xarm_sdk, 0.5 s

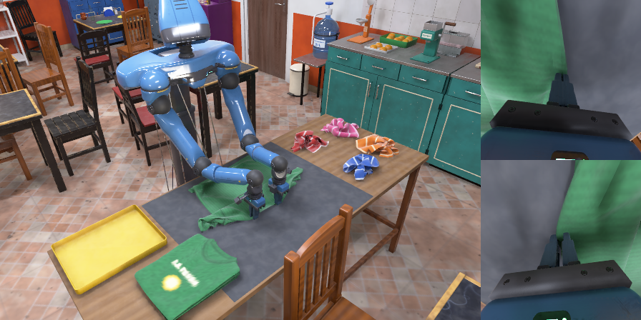R 615 -90 814, -5 0 -100, -100 0 5, 12. L 621 62 815, 0 -1 -100, 100 0 0, 2. Base. Camera 1566 -929 1981, -65 52 -56, 65 76 -3
right.set_servo_cartesian([614.6, -90.4, 814.3, 177.1, 0.2, -90.0])
right.set_gripper_position(112)
left.set_servo_cartesian([620.8, 62.2, 814.7, -180.0, 0.3, 89.9])
left.set_gripper_position(17)
base.move(0.0, 0.0, 0.0)

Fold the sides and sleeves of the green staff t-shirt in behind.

right.set_servo_cartesian([619.2, -90.6, 822.5, 180.9, 0.0, -90.0])
right.set_gripper_position(57)
left.set_servo_cartesian([625.7, 62.4, 822.3, -183.0, 0.2, 89.9])
left.set_gripper_position(0)
base.move(-0.1, 0.0, 0.0)
